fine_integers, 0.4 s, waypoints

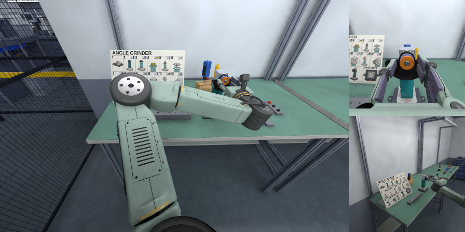R 818 -141 236, 98 18 -1, 18 -98 0, 50. Base. Head 9 39. Camera 241 13 481, 77 12 -63, 15 -99 0
81768,-14094,23616,-21346,-1897,-21170,4995,0,0,0,1486,6794

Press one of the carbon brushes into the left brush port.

80779,-14242,23606,-21344,-1899,-21170,4978,11,6,0,1482,6794
